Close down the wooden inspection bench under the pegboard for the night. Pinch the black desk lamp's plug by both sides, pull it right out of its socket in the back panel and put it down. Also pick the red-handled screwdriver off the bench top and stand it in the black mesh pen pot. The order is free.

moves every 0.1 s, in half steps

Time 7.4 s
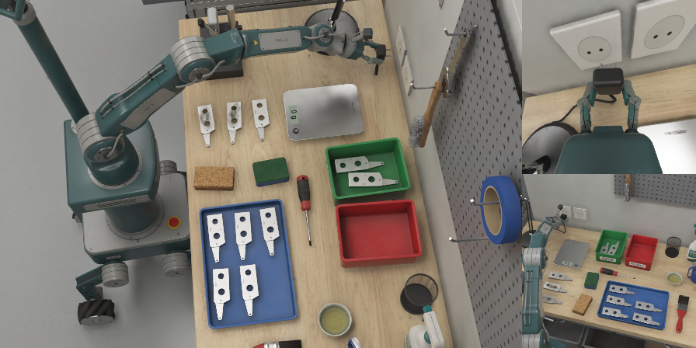C565 R562926532586550504495516401035

R482508457540536519500
R488514455542536521500
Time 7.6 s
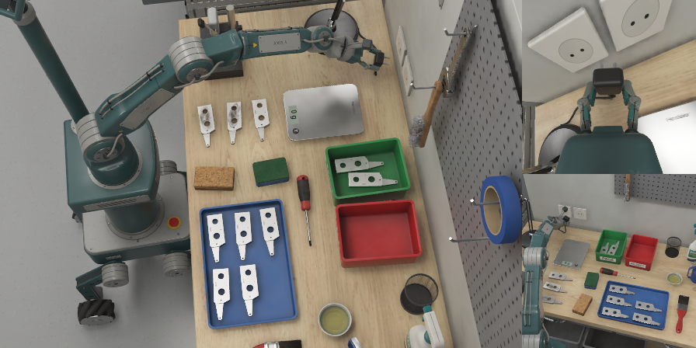C565 R561927528583556500480531407035

R494518456542538521500
R499520460542538521500
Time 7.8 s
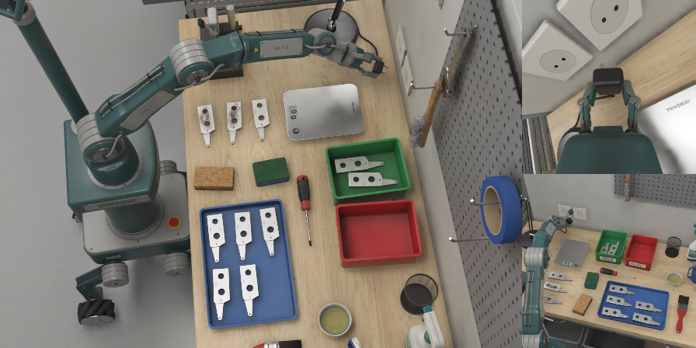C565 R560929523579562498464543417035

R501526462542536521500
R503528466542536521500
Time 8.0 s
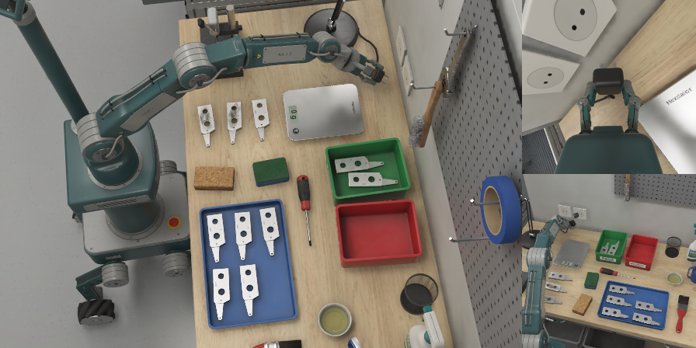C565 R561933519573568498450552431035

R503534470542538521500
R504534474542538519500
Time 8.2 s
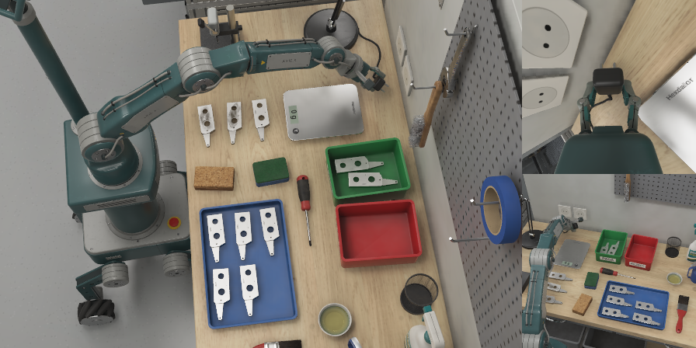C565 R561937516568573499437558448035

R502536480540536519500
R501534488538532517500
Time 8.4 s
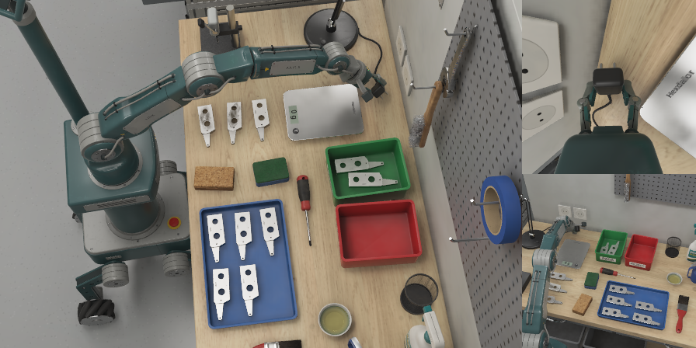C565 R562941514563578502427560467035

R499532494529526514500
R498526496521518508500
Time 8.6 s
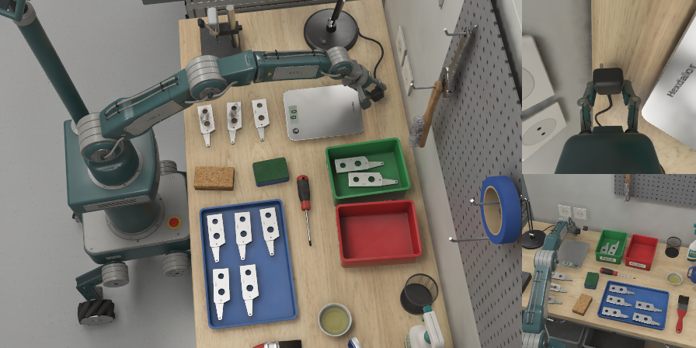C565 R562945513560580505422559480035

R498518498510510505500
R498516498504502502517
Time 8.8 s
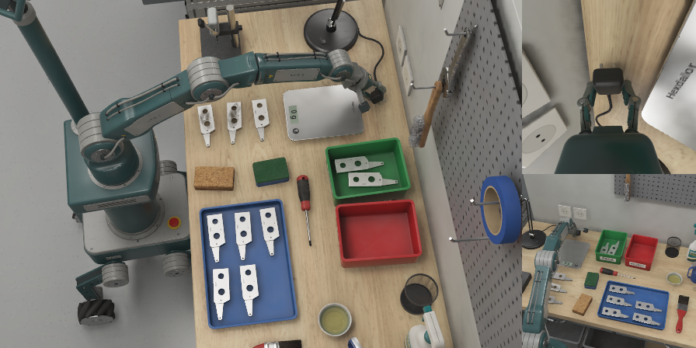C565 R562947513559581505421559484035

R498510498
hold
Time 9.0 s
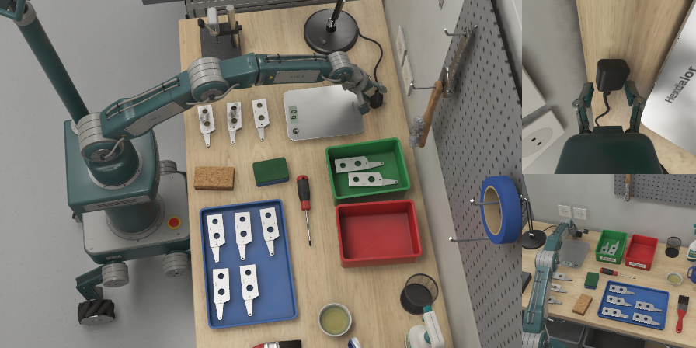C565 R562948513559581506421559484051

hold
hold
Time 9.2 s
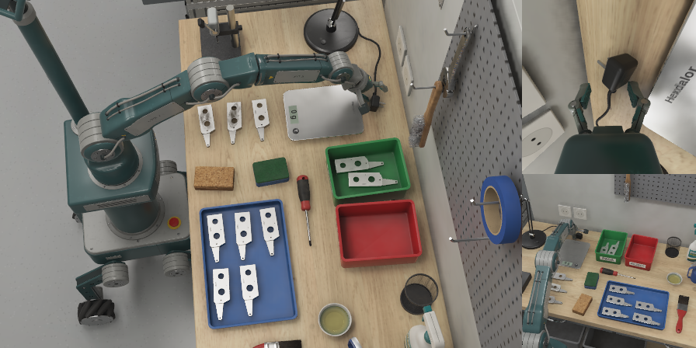C565 R562948513559581506421559484052

hold
hold
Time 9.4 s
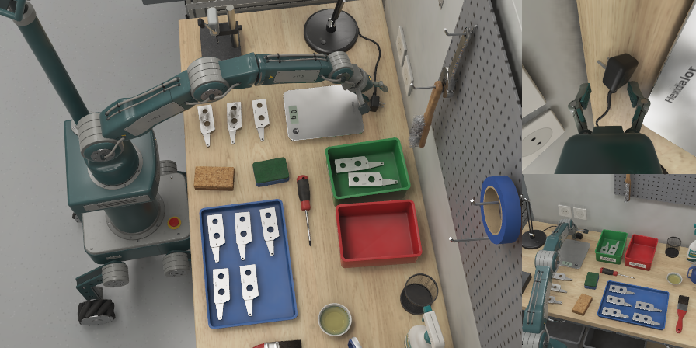C565 R562948513559581506421559484052

hold
hold
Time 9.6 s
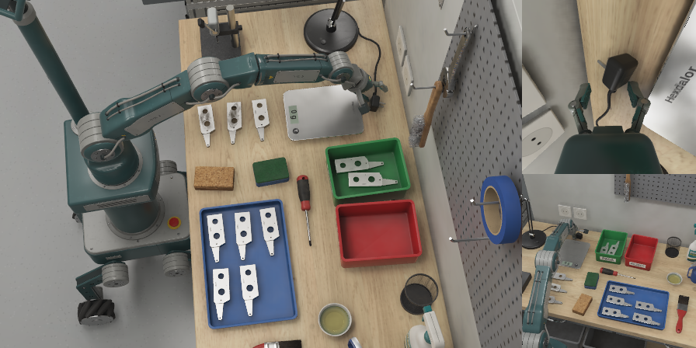C565 R562948513559581506421559484052

hold
hold
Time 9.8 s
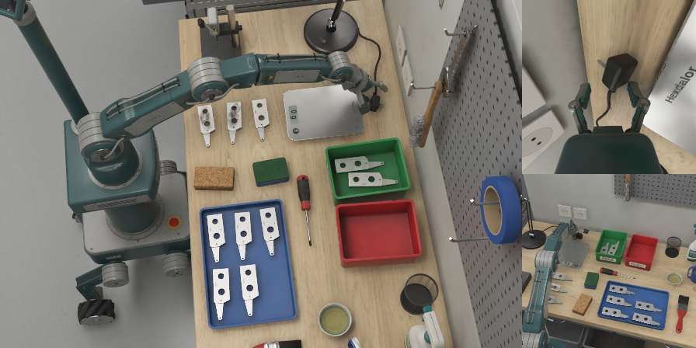C565 R562948513559581506421559484052

R494488497500500500496
R487478491
